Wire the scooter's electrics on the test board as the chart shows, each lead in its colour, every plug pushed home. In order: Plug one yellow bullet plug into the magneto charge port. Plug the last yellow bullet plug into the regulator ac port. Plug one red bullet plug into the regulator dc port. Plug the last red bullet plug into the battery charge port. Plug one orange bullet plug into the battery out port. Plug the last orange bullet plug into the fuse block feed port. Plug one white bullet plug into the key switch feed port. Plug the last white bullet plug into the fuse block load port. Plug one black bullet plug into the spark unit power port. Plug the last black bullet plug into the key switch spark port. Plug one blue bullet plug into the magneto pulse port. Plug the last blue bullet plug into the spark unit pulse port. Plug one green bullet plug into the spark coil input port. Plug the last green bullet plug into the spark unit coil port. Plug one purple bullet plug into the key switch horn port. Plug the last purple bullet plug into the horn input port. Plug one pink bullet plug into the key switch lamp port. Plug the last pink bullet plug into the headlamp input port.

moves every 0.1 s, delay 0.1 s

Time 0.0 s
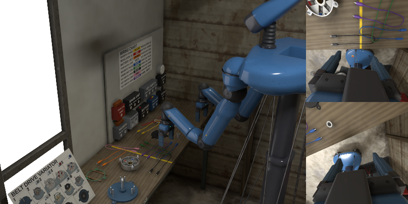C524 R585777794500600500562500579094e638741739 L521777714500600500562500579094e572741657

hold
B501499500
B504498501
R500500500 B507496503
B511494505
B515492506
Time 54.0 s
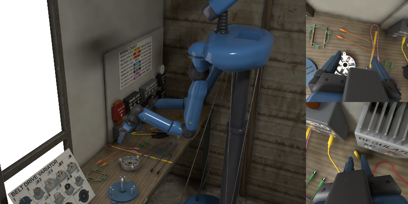C524 R471807808450586498495499600024e579742799 L455775721462591519544499590094e552747699

R500500500499498501497
R499500500499497502507
R498500500500495503500
R498500500500493503500
R498500500499492504500
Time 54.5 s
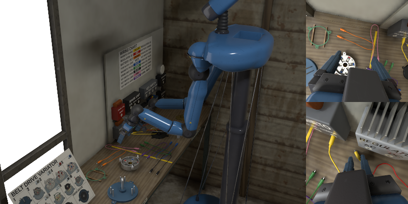C524 R471807808447585494489499599024e579743799 L455775721462591519544499590094e552747699

R497499500499491505500
R497500499499491505500
R497500499499491504500
R497501500499491504500
R496503500498492505500
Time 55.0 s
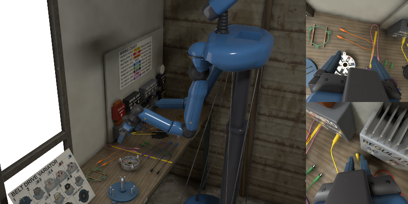C524 R469807808442580483472500596021e579742801 L455775721462591519544499590094e552747699

R496507500498493504500
R497509500499494502500
R498509500
R499508500
R500504500
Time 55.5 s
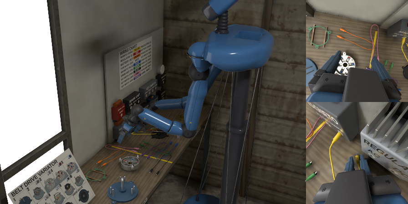C524 R467811808441577476462500593021e575741803 L455775721462591519544499590094e552747699

R500501499
hold
R500500500
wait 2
R500500500
hold
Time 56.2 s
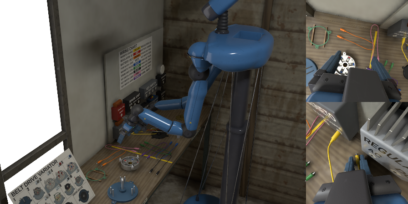C524 R467812808441577476463500593021e575741803 L455775721462591519544499590094e552747699

R500501500
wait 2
R500500500
hold
R500501500
hold
R500500500
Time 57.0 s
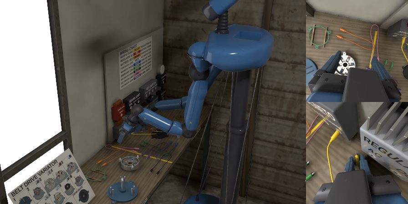C524 R467812808441577476463500593021e575741803 L455775721462591519544499590094e552747699

hold
hold
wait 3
R500500500500500500479
hold
hold
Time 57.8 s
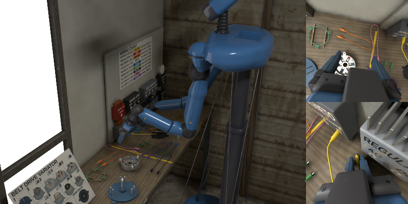C524 R467812808441577476463500593021e575741803 L455775721462591519544499590094e552747699

hold
hold
hold
hold
hold
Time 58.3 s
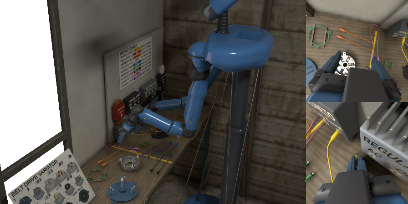C524 R467812808441577476463500593011e575741803 L455775721462591519544499590094e552747699

R502493498500502501500
R503488498500505501500
R503488499500508500500
R504490499500510500500
R505492500500511500500
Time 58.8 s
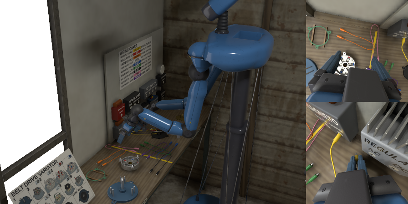C524 R468808808439577482471500596011e581743801 L455775721462591519544499590094e552747699

R504493501500512500500
R504494501500513500500
R504495502500513500500
R504496502500513500500
R503496502500513500500
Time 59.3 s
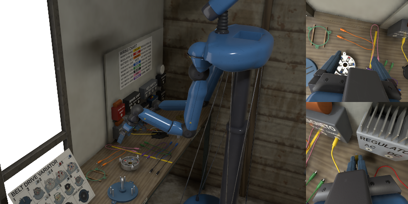C524 R471805808436577497495500600011e586745798 L455775721462591519544499590094e552747699

R504497502500513500500
R503497504500513500500
R502497504500513500500
R501497504501513500500
R500497505501513500500
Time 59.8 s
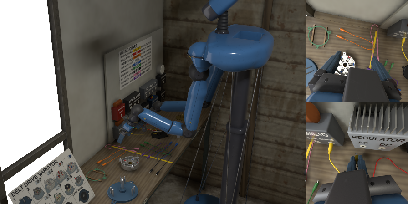C524 R472803810437577513520500598011e588745796 L455775721462591519544499590094e552747699

R498497506500513500500
R497498507500511500500
R497499506500510500500
R498499505500508500500
R498498503500505500500
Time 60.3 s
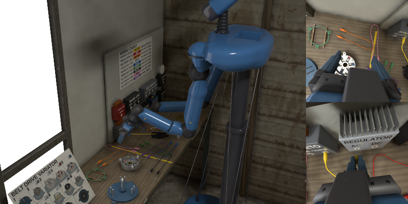C524 R471802813441577526541500591011e584744795 L455775721462591519544499590094e552747699

hold
R500500500
hold
hold
hold
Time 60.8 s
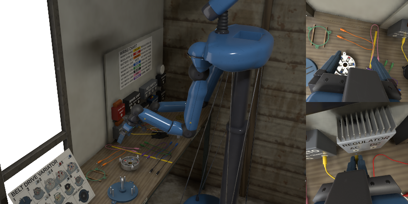C524 R470802814442577528543500590011e583744795 L455775721462591519544499590094e552747699

hold
hold
hold
hold
hold
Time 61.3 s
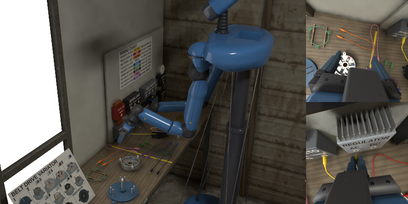C524 R470802814442577528543500590011e583744795 L455775721462591519544499590094e552747699

hold
hold
hold
R500499501
R499499502
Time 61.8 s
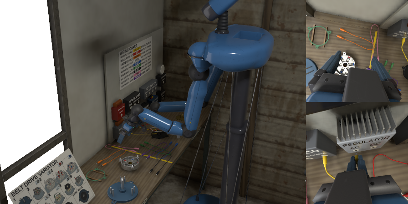C524 R470802814442577528543500590011e583744795 L455775721462591519544499590094e552747699

R498499502
R498499502
R498499502
R498499501
R498499501
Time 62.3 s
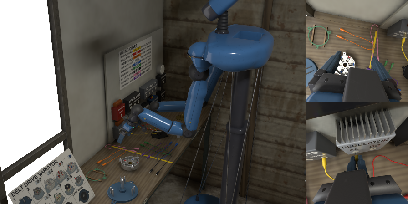C524 R469802815442577528543500590011e582744795 L455775721462591519544499590094e552747699

hold
R499499500
R499499501
R498499501
R498500501
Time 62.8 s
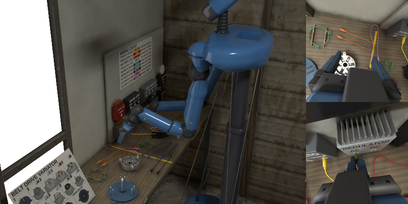C524 R469802815442577528543500590011e581743796 L455775721462591519544499590094e552747699

R498500502
R498499502
R498499502
R497499502
R497499502500501501500
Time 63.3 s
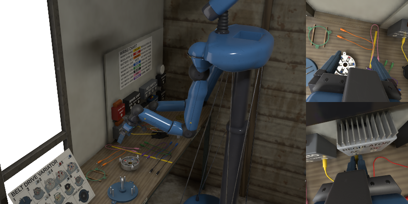C524 R468802815443577527543500590011e581743796 L455775721462591519544499590094e552747699

R497500502
R496500502
R500500500500500500500
hold
hold
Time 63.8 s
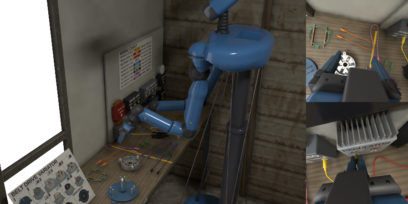C524 R468802815443577527543500590011e580743796 L455775721462591519544499590094e552747699

R500500501
hold
hold
hold
hold
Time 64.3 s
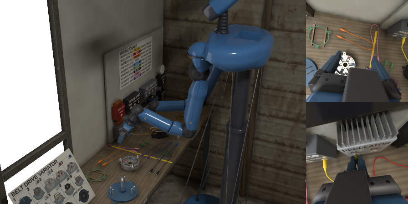C524 R468802815443577527543500590011e580743796 L455775721462591519544499590094e552747699

hold
hold
hold
hold
hold
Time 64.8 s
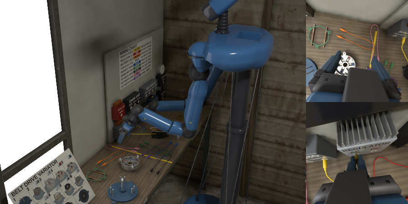C524 R468802815443577527543500590011e580743796 L455775721462591519544499590094e552747699

hold
hold
hold
hold
hold
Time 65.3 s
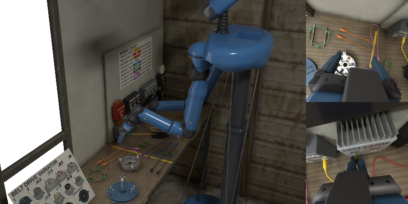C524 R468802815443577527543500590011e580743796 L455775721462591519544499590094e552747699

hold
hold
hold
hold
hold
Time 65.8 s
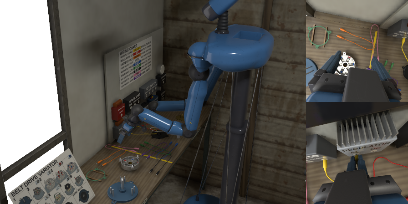C524 R468802815443577527543500590011e580743796 L455775721462591519544499590094e552747699

hold
hold
hold
hold
hold
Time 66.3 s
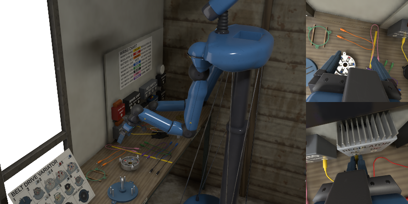C524 R468802815443577527543500590011e580743796 L455775721462591519544499590094e552747699

hold
hold
hold
hold
hold
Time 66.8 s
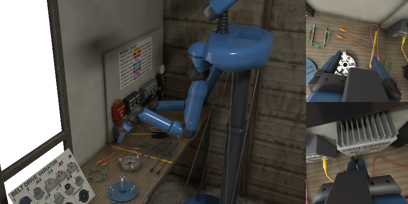C524 R468802815443577527543500590011e580743796 L455775721462591519544499590094e552747699

hold
hold
R499500501
R498500501
hold
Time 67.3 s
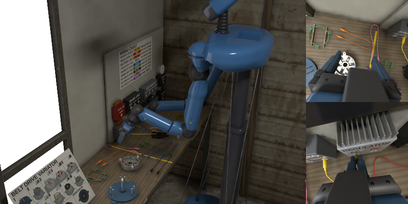C524 R468802815443577527543500590011e580743796 L455775721462591519544499590094e552747699

R497500502
R496500502
hold
R495500503
hold
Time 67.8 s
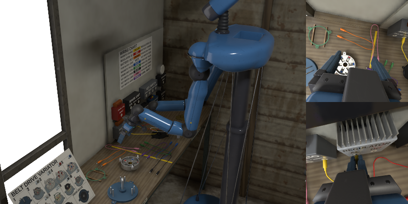C524 R468802815443578527543500590011e580743796 L455775721462591519544499590094e552747699

R495500503
R494500503
R493500504
hold
R493499504
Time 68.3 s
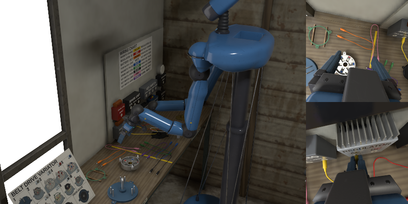C524 R467802816443578527543500590011e579743796 L455775721462591519544499590094e552747699

hold
R494500503
R494500503
R493500504
R493500504501500502500
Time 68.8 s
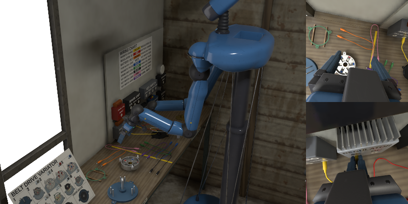C524 R467802816444578527544500590011e578742796 L455774721462590519544499590094e552747699

hold
hold
hold
hold
hold
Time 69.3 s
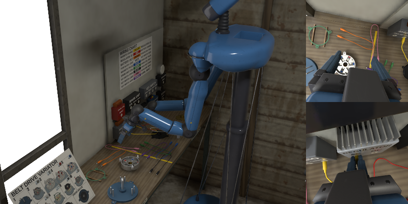C524 R467802816443578527543500590011e578742796 L455775721462590519544499590094e552747699

hold
hold
hold
hold
hold
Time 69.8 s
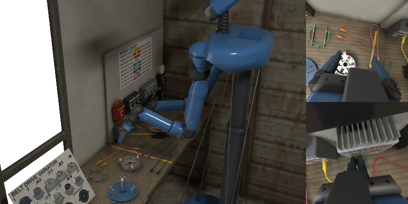C524 R467802816443578527543500590011e578742796 L455775721462590519544499590094e552747699

hold
hold
hold
hold
hold
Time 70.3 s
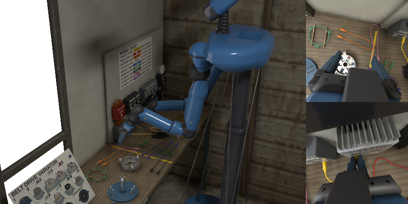C524 R467802816443578527543500590011e578742796 L455775721462590519544499590094e552747699

hold
hold
R494499503
R496499502
R497499501
R498500501
